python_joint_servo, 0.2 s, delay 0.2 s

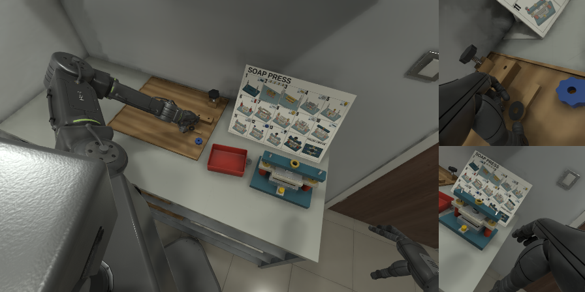R joints 62 54 -49 98 95 -68 -4, 542 -187 251, -10 26 -96, 72 68 12, 81, tips 13 -10 103, 18 89 104, 3 90 105, -11 90 102, -24 88 86. L joints 55 98 -97 111 25 -28 80, 371 500 21, 0 0 -100, -94 -34 0, 24, tips 13 -14 90, 13 -65 91, 5 -36 62, -9 -34 55, -18 -32 49. Torso joints 789. Base. Camera 187 -57 753, 29 47 -83, 88 -47 4
right.servo_j([1.088, 0.946, -0.848, 1.707, 1.657, -1.182, -0.078])
right.gripper.move(0.081)
right.move_thumb(0.013, -0.010, 0.103)
right.move_index(0.018, 0.089, 0.104)
right.move_middle(0.003, 0.090, 0.105)
right.move_ring(-0.011, 0.090, 0.102)
right.move_little(-0.024, 0.088, 0.086)
left.servo_j([0.957, 1.702, -1.697, 1.938, 0.445, -0.493, 1.390])
left.gripper.move(0.024)
left.move_thumb(0.013, -0.014, 0.090)
left.move_index(0.013, -0.065, 0.091)
left.move_middle(0.005, -0.036, 0.062)
left.move_ring(-0.009, -0.034, 0.055)
left.move_little(-0.018, -0.032, 0.049)
torso.move(0.789)
base.move(0.000, 0.000, 0.000)

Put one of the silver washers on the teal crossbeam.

left.servo_j([0.953, 1.753, -1.632, 1.985, 0.562, -0.518, 1.280])
left.move_middle(0.005, -0.037, 0.062)
left.move_little(-0.018, -0.033, 0.050)
